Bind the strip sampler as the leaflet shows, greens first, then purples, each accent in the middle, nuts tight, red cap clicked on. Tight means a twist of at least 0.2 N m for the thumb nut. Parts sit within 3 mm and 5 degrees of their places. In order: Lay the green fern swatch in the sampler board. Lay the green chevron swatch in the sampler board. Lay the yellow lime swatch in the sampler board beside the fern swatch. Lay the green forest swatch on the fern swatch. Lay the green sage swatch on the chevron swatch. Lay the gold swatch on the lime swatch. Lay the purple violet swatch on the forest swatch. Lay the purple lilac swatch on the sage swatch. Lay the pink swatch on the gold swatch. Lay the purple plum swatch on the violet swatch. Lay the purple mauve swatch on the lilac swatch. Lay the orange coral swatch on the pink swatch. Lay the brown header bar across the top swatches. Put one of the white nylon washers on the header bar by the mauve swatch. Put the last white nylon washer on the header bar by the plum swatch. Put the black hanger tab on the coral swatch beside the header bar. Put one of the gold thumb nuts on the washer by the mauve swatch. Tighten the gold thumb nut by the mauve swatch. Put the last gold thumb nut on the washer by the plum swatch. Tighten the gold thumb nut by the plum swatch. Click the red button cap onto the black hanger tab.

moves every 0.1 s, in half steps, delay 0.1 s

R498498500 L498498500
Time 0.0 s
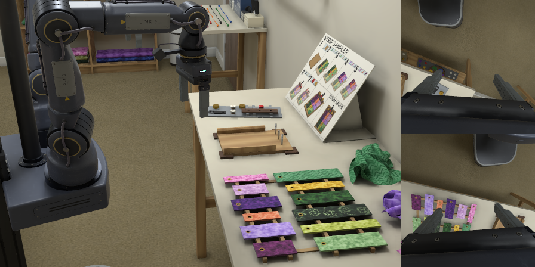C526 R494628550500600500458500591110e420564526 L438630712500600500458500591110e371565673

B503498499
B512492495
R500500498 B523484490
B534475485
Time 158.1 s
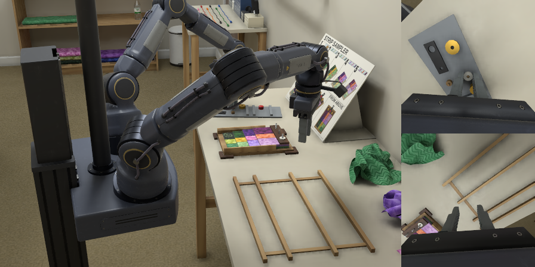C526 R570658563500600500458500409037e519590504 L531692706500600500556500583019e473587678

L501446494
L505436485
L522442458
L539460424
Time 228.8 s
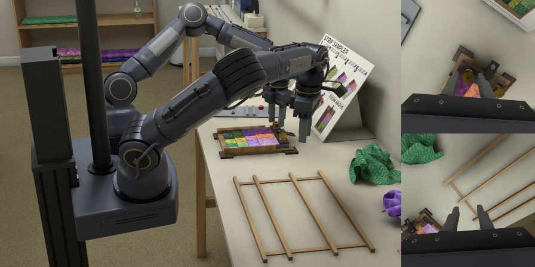C526 R570658563500600500458500409037e519589504 L564684644500600500553500415036e494598666

hold
hold
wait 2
L498498500500476500500
L498498500500436500500
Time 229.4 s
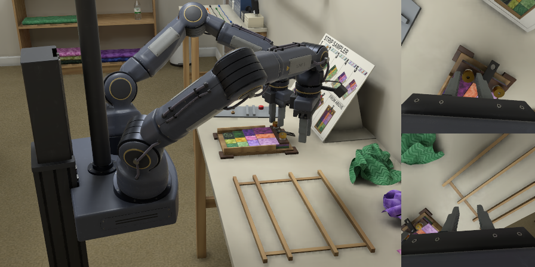C526 R570658563500600500458500409037e519589504 L564684644500600500558500418032e494598666

L498498500500404498500
L498498500500390498500
L496498500500390500500
L498498500500388500500
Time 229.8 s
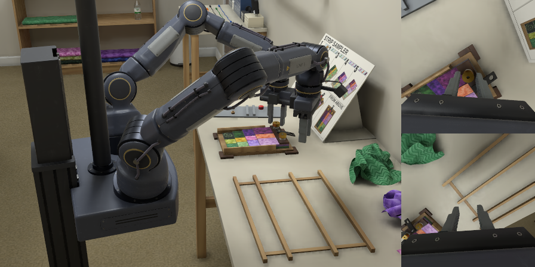C526 R570658563500600500458500409037e519589504 L564684644500600500597500476032e493594662

L498498500500388500500
L498498500500388500500
L498500500500390500500
L498500502500388500500
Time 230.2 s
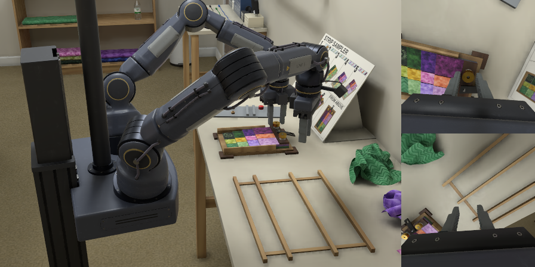C526 R570658563500600500458500409037e519589504 L564684644500600500590500544032e494592656

L498498500500388500500
L498498500500388500500
L498498500500390500500
L496498500500392500500
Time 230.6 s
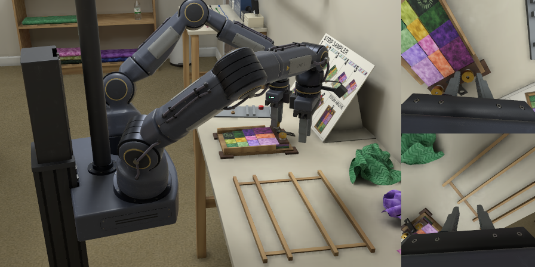C526 R570658563500600500458500409037e519589504 L564684644500600500523500597032e494590650

L498498500500390500500
L498500500500390500500
L498500500500388498500
L498498500500388498500
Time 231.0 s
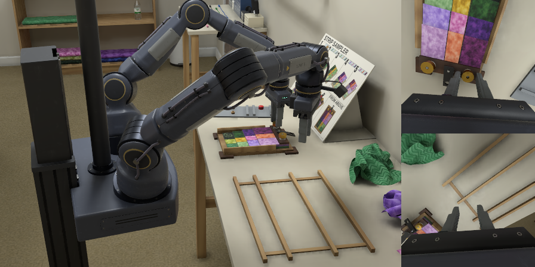C526 R570658563500600500458500409037e519589504 L564684644500600500448500585032e494588644

L498498500500388500500
L498498500500390500500
L496500500500388500500
L496498500500390498500
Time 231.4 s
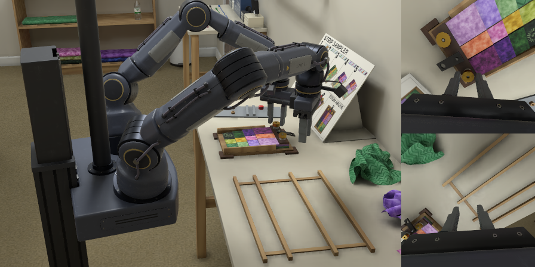C526 R570658563500600500458500409037e519589504 L564684644500600500403500523032e495587637

L498498500500390500500
L498498500500390500500
L498500500500412500500
L498498500500454498500
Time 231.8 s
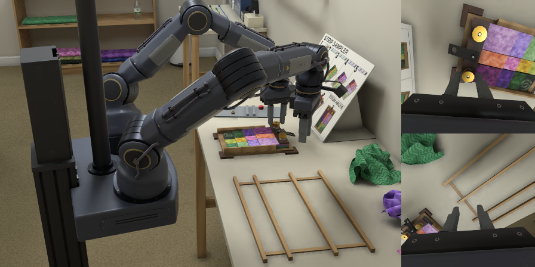C526 R570658563500600500458500409037e519589504 L564684644500600500410500457032e496588631

hold
hold
L498500502500500500487
hold
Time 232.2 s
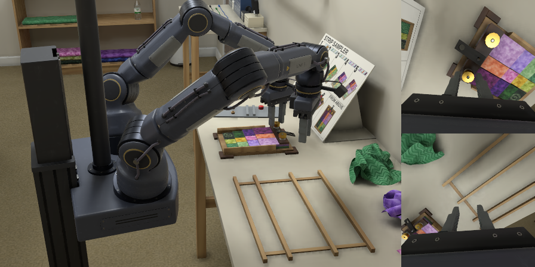C526 R570658563500600500458500409037e519589504 L564684644500600500415500447032e496588630

hold
L496498500
hold
hold
L498498500500524500493
